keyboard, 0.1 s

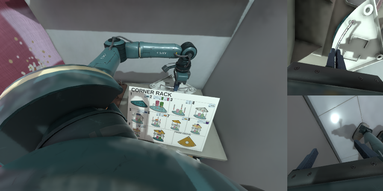R 236 940 -374, 3 100 -1, -94 3 34, 110. L 184 374 421, 0 100 0, 11 0 99, 4. Base. Head 52 46. Camera 1383, 0 72 70, 100 0 0

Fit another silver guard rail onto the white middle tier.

L> d1 f1 x4
